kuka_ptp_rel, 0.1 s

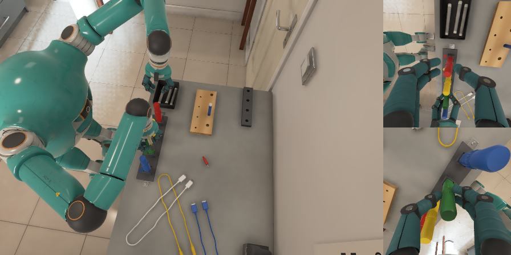R joints 122 60 -69 115 104 -95 -133, 440 -90 116, 0 0 -100, -80 -59 0, 19, tips 0 -18 146, 12 17 147, -12 19 147. L joints 142 63 -83 104 -57 96 73, 438 101 199, -12 0 -99, 99 1 -12, 24, tips 0 21 146, 12 -20 146, -12 -21 146. Torso joints 333. Base. Camera 639 -433 948, -6 46 -89, 99 15 2

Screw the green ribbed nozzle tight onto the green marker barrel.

R: PTP_REL {A1 1.56, A2 0.54, A3 -1.50, A4 0.18, A5 0.64, A6 0.98, A7 11.69}
R: GRIP(2.0)
R: SET_thumb({thumb_x 0.0, thumb_y 10.8, thumb_z -5.8})
R: SET_index({index_x 0.0, index_y -8.6, index_z -3.9})
R: SET_middle({middle_x 0.0, middle_y -8.2, middle_z -3.7})
L: PTP_REL {A1 0.33, A2 0.04, A3 0.14, A4 -0.10, A5 0.17, A6 0.27, A7 0.06}
L: GRIP(24.6)
SET_torso({t1 -2.2})
